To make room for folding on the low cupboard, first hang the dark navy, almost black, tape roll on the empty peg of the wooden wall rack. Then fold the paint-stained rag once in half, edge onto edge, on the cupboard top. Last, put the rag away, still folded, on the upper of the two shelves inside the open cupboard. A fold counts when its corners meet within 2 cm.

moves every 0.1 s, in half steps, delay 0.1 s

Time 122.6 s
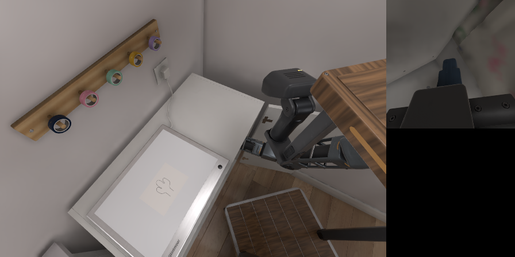C558 R506746411475564572520577439000e596687325

R501500498
hold
hold
R502498501
R503500499
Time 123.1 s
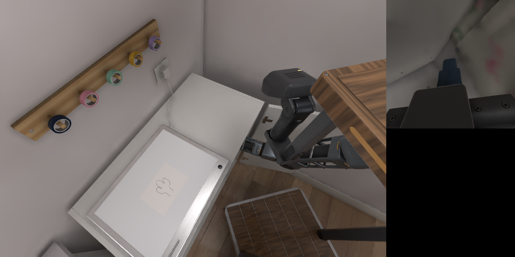C558 R505747411475564572520576439000e596687326

R503500499
hold
R501498498
hold
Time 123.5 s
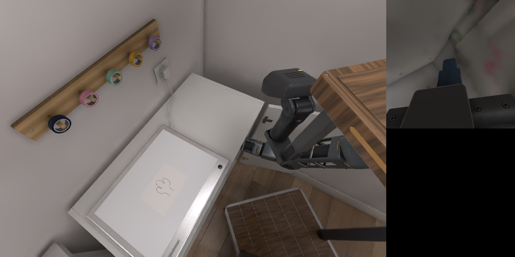C558 R506748411475564572520576439000e596687325

hold
R500498500
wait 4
R501498498
hold
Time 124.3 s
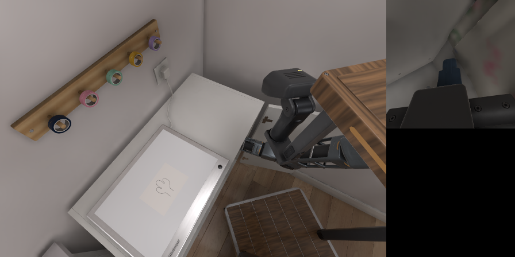C558 R506748411475564572521576439000e596687326

hold
hold
R500498500
R500502500
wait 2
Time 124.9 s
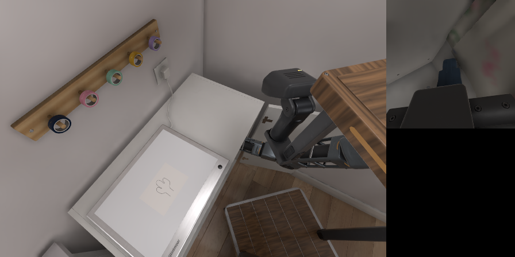C558 R506749411475564572521576439000e596687326

hold
hold
hold
hold
R500498500
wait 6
R502498501
R504498502
R505498504
R505498504
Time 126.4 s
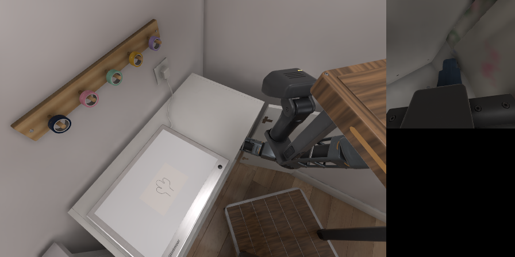C558 R506749411475564572521577439000e596687326

R506498507
R506498507
R506498507
R506500505
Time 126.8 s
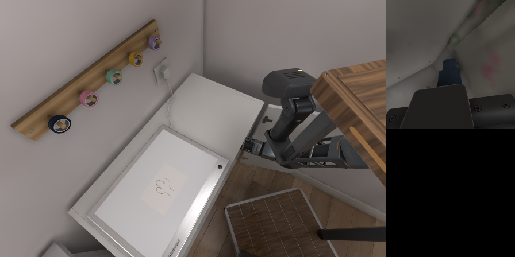C558 R506749413475564572520577439000e596686326

R506500505
R506498505
hold
hold
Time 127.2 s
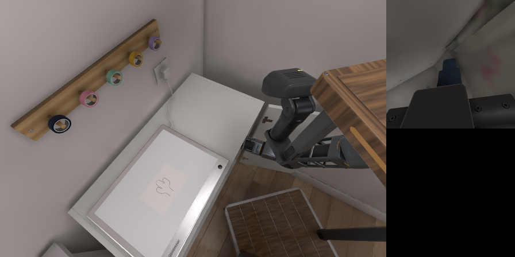C558 R507749414475564572520577439000e596686326

hold
R500496500
R500492500
R498486499
R496480498
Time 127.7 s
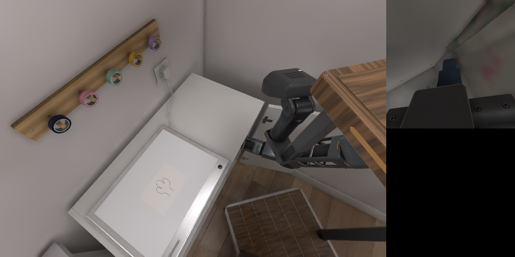C558 R507749414475564572521577439000e596686326

R491474500502498501500
R483472503
R479472503500496500500
R479472503500494500500
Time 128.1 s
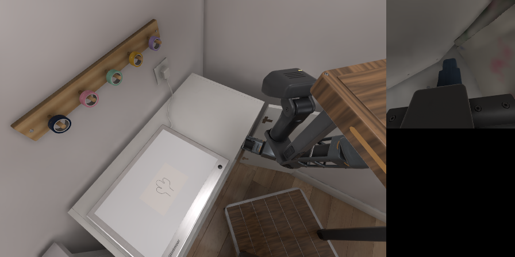C558 R505745414474564573521577440000e596686327

R483478503500494500500
R488484501
hold
R498494499
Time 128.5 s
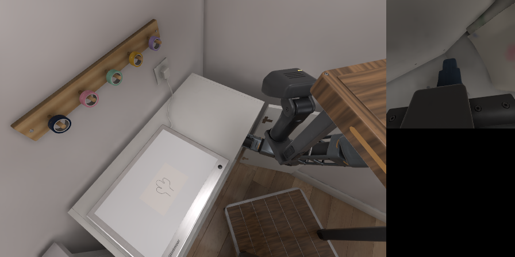C558 R502741415472564571523577440000e595685329

hold
hold
R502498496500498500540
R505496494500498500540
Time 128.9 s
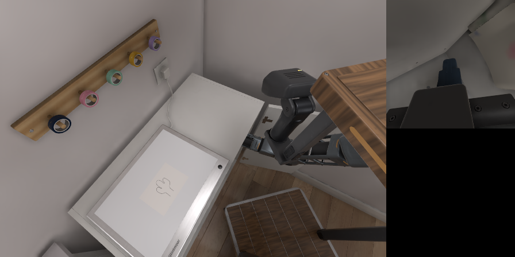C558 R501740415472564571523577440000e595685329

R508494488500496500540
R509492484500494500540
R509492480500494500540
R512492479500494500538
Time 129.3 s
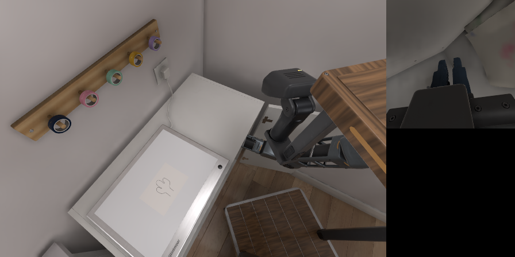C558 R503740412469564570526577441016e597687326

R512492479500494500500
R512490479500492500500
R510492478500492500500
R510492483500494500500
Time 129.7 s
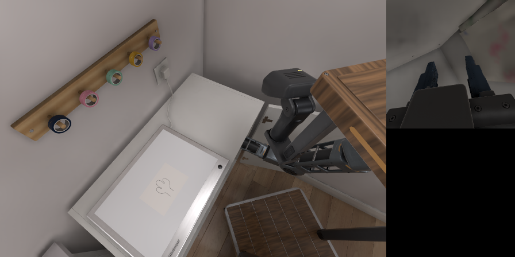C558 R505739408466564568528576442050e600689320

R506492487
R504494491500498500500
hold
R503496499
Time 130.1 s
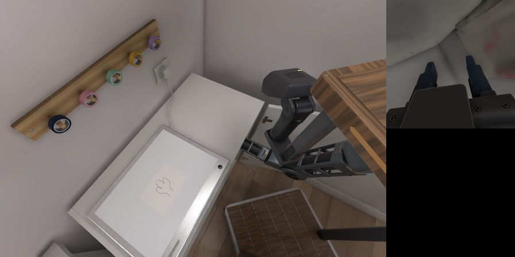C558 R506738405464565567530576443050e601690315

hold
hold
R505494494502498501500
R510492487502496501505
R517488477502492501500
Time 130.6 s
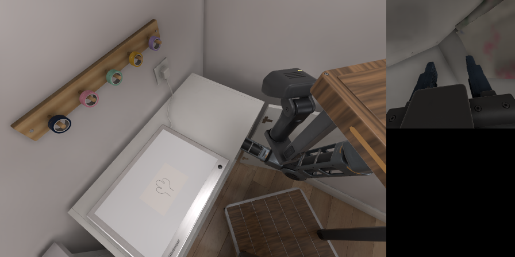C558 R507738405464564568530577443050e601690314

R523484469502490501500
R533480456504486502500
R541478448504482502520
R551480446503480503500e482496371
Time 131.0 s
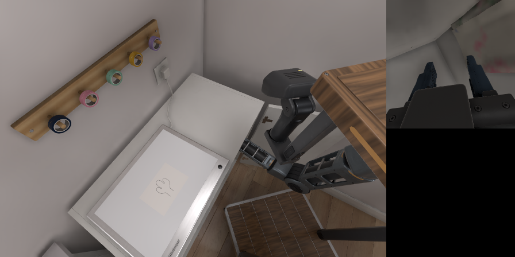C558 R511735399458563566534578447055e602693299

R558484445503480503500e488490382
R567488445505480504500e505486401
R570492442505478502500
R574494444504478502500
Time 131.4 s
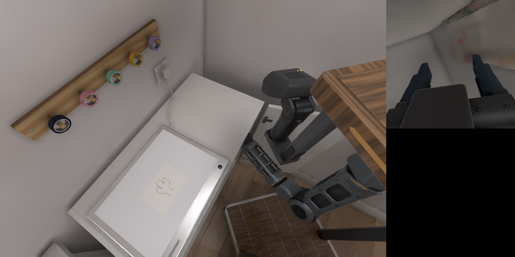C558 R524732387447560561539580454070e601691274

R572494443503478503500
R571492445503478503500
R571490445503480503510
R569484444501484503500
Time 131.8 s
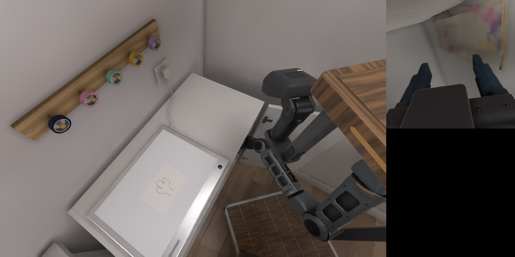C558 R539731375437557553543582463070e608687260

R568480443502486501500
R565474444500488500500
R561470444500492500500
R550472452500494500500
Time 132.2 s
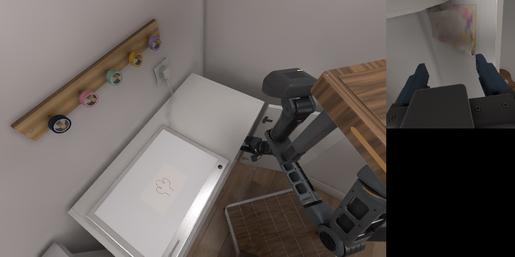C558 R554727363432556547546583469080e616683249

R542478462
R529484474500496500500
R517488481
R508494493
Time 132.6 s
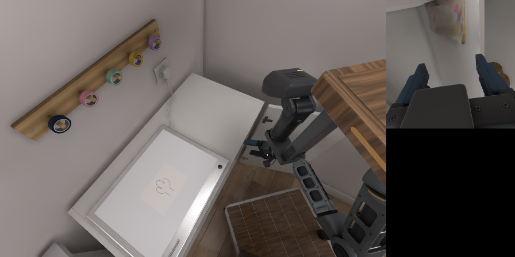C558 R563722355430556545547583471080e620678240

R502496496
hold
hold
hold
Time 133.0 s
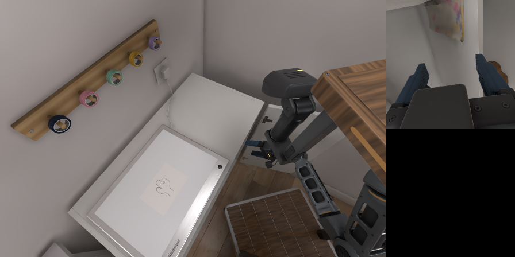C558 R564722354430556545547583471080e620677240

hold
hold
hold
hold
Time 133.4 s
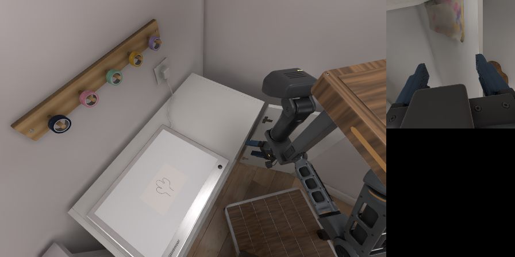C558 R564722354430556545547583471080e620677240

hold
hold
hold
hold
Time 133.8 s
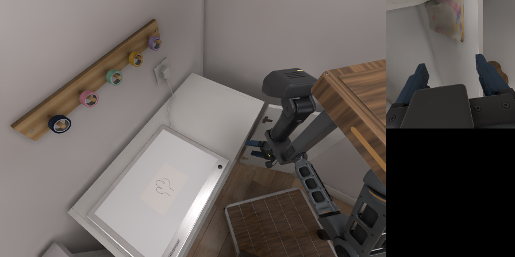C558 R564722354430556545547583471080e620677240

done
